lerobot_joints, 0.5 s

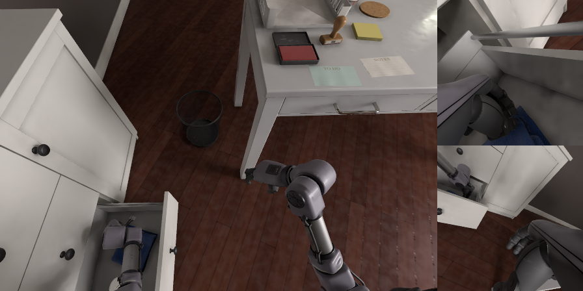R joints -11 10 139 30 -94 -24, 355 -223 487, 0 0 -100, 76 64 0, 60, tips 15 9 125, 24 84 125, 5 84 125, -11 40 66, -27 37 60. L joints 13 4 39 -24 -35 61, 448 358 147, -13 -13 -98, -71 -68 18, 1, tips 14 -40 123, 21 -57 125, 5 -55 124, -12 -43 56, -28 -40 51. Torso joints 50. Base. Head -20 62. Camera 221 -22 1145, 44 -16 -88, -34 -94 0
{"right_j1.pos": -11.3, "right_j2.pos": 9.6, "right_j3.pos": 139.3, "right_j4.pos": 29.9, "right_j5.pos": -94.4, "right_j6.pos": -24.3, "right_grip.pos": 63, "right_thumb_x.pos": 15.5, "right_thumb_y.pos": 8.9, "right_thumb_z.pos": 124.5, "right_index_x.pos": 23.9, "right_index_y.pos": 84.1, "right_index_z.pos": 125.4, "right_middle_x.pos": 5.0, "right_middle_y.pos": 84.2, "right_middle_z.pos": 125.2, "right_ring_x.pos": -11.3, "right_ring_y.pos": 39.8, "right_ring_z.pos": 66.3, "right_little_x.pos": -27.0, "right_little_y.pos": 37.3, "right_little_z.pos": 59.9, "left_j1.pos": 13.1, "left_j2.pos": 4.3, "left_j3.pos": 39.3, "left_j4.pos": -24.4, "left_j5.pos": -34.8, "left_j6.pos": 61.4, "left_grip.pos": 1, "left_thumb_x.pos": 14.0, "left_thumb_y.pos": -40.3, "left_thumb_z.pos": 123.2, "left_index_x.pos": 21.3, "left_index_y.pos": -56.5, "left_index_z.pos": 124.8, "left_middle_x.pos": 5.0, "left_middle_y.pos": -55.4, "left_middle_z.pos": 124.4, "left_ring_x.pos": -11.8, "left_ring_y.pos": -43.3, "left_ring_z.pos": 55.6, "left_little_x.pos": -27.7, "left_little_y.pos": -39.9, "left_little_z.pos": 50.7, "t1.pos": 50.2, "forward.pos": 0.0, "left.pos": 0.0, "turn_left.pos": 0.0, "pan.pos": -20.1, "tilt.pos": 61.9}

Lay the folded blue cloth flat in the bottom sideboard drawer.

{"right_j1.pos": -11.2, "right_j2.pos": 9.5, "right_j3.pos": 139.3, "right_j4.pos": 29.9, "right_j5.pos": -94.4, "right_j6.pos": -24.2, "right_grip.pos": 63, "right_thumb_x.pos": 15.6, "right_thumb_y.pos": 8.9, "right_thumb_z.pos": 124.5, "right_index_x.pos": 23.8, "right_index_y.pos": 84.7, "right_index_z.pos": 125.4, "right_middle_x.pos": 5.0, "right_middle_y.pos": 85.0, "right_middle_z.pos": 124.4, "right_ring_x.pos": -11.3, "right_ring_y.pos": 39.6, "right_ring_z.pos": 66.6, "right_little_x.pos": -27.0, "right_little_y.pos": 37.3, "right_little_z.pos": 60.2, "left_j1.pos": 16.2, "left_j2.pos": 4.2, "left_j3.pos": 33.4, "left_j4.pos": -28.4, "left_j5.pos": -34.2, "left_j6.pos": 69.6, "left_grip.pos": 0, "left_thumb_x.pos": 16.4, "left_thumb_y.pos": -53.8, "left_thumb_z.pos": 118.0, "left_index_x.pos": 20.3, "left_index_y.pos": -49.2, "left_index_z.pos": 122.1, "left_middle_x.pos": 5.0, "left_middle_y.pos": -49.1, "left_middle_z.pos": 121.4, "left_ring_x.pos": -11.6, "left_ring_y.pos": -42.7, "left_ring_z.pos": 55.7, "left_little_x.pos": -27.4, "left_little_y.pos": -39.8, "left_little_z.pos": 50.9, "t1.pos": 50.2, "forward.pos": 0.1, "left.pos": 0.0, "turn_left.pos": 0.0, "pan.pos": -20.0, "tilt.pos": 61.9}
